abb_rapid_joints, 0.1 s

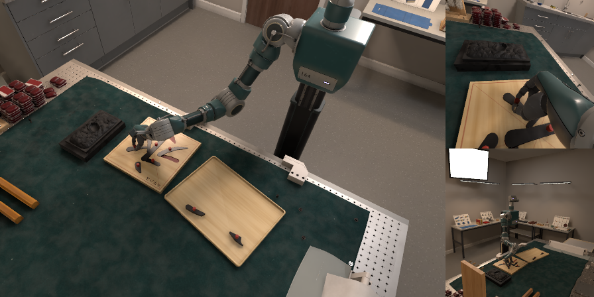R joints 17 17 19 76 -34 -83 105, 494 -538 837, 32 -24 -92, -50 -86 5, 5, tips 15 33 125, 16 60 126, 7 45 65, -10 43 57, -22 41 52. Torso joints 782. Base. Camera 1005 107 1811, -56 -26 -78, -50 86 7
MoveAbsJ [17.4,16.6,19.0,76.5,-33.7,-83.2,105.0], vmax, fine, tool0;
g_MoveTo 4.9;
Set_thumb [15.2,32.8,124.7];
Set_index [15.8,60.5,125.7];
Set_middle [6.7,44.9,64.9];
Set_ring [-10.0,42.6,57.1];
Set_little [-21.6,41.2,52.2];
Set_torso [781.8];
Set_base [0.0,0.0,0.0];

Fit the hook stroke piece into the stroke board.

MoveAbsJ [17.6,16.8,19.2,77.9,-33.6,-84.4,103.9], vmax, fine, tool0;
g_MoveTo 12.4;
Set_thumb [15.2,26.8,124.7];
Set_index [14.8,66.5,125.7];
Set_middle [6.6,43.0,68.9];
Set_ring [-10.0,40.6,60.1];
Set_little [-21.6,41.2,55.2];
Set_base [0.0,-0.2,0.0];
